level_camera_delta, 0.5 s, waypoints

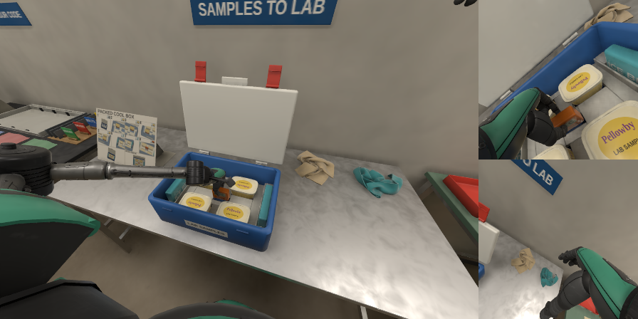R 383 -33 349, 0 100 0, 34 0 94, 96, tips 15 -12 123, 21 106 124, 4 106 125, -13 107 122, -28 104 102. L -82 525 416, 1 100 0, -30 0 -95, 10, tips 15 -29 124, 15 -62 125, 6 -45 63, -10 -43 56, -22 -42 51. Base. Head 20 40. Camera 1452, 0 65 76, 100 1 0

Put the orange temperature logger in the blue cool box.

R500500500 L498507506500500500490t502482494i503517494m500500500r500500500l500500500 B500500500
